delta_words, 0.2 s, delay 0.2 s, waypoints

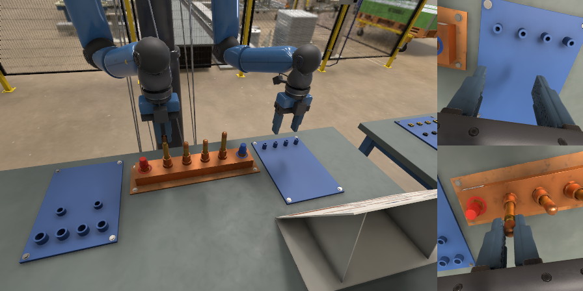R -134 390 482, 0 100 0, 97 0 26, 15. L 242 415 585, 0 100 -1, 96 0 26, 60. Base. Camera 539, 3 65 76, 100 -5 0

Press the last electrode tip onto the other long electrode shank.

R down 7 tipaway 0 close 9 L left 1 tipaway 0 B500500500
